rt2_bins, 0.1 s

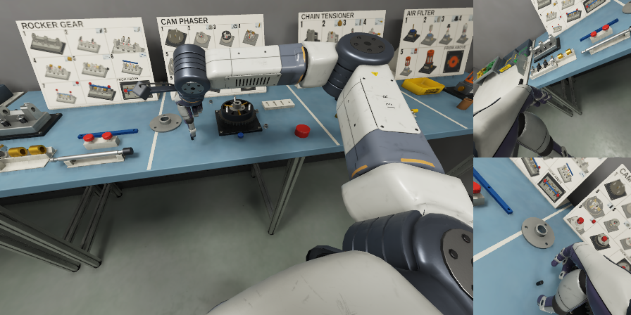R 585 -147 53, 0 0 -100, 100 -9 0, 37, tips 15 12 125, 15 85 125, 6 43 74, -10 40 66, -21 39 59. L 400 400 164, 0 0 -100, -100 0 0, 96, tips 15 12 123, 21 -106 124, 4 -106 125, -13 -107 122, -28 -104 102. Base. Head -31 46. Camera 119 -41 384, 60 -35 -72, -51 -86 0

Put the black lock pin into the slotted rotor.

0 128 127 125 128 128 128 194 128 130 128 128 125 128 128 128 128 128 128 128 128 128 128 128 128 128 128 128 128 0 128 128 128 128 128 128 128 128 128 128 128 128 128 128 128 128 128 128 128 128
